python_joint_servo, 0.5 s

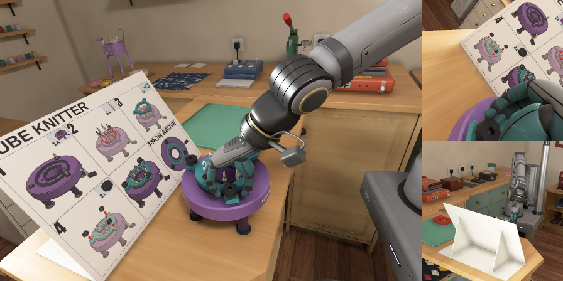R joints -30 3 -10 114 -23 31 36, 482 131 119, -1 0 -100, 100 0 -1, 36, tips 12 15 104, 18 63 106, 3 64 105. Torso joints 539. Base. Camera 419 448 425, 23 -82 -52, -97 -20 -11
arm.servo_j([-0.521, 0.052, -0.170, 1.991, -0.398, 0.533, 0.636])
arm.gripper.move(0.036)
arm.move_thumb(0.012, 0.015, 0.104)
arm.move_index(0.018, 0.063, 0.106)
arm.move_middle(0.003, 0.064, 0.105)
torso.move(0.539)
base.move(0.000, 0.000, 0.000)

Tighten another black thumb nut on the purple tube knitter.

arm.servo_j([-0.236, 0.142, -0.132, 1.880, 0.678, 0.739, -1.170])
arm.gripper.move(0.037)
arm.move_index(0.018, 0.064, 0.106)
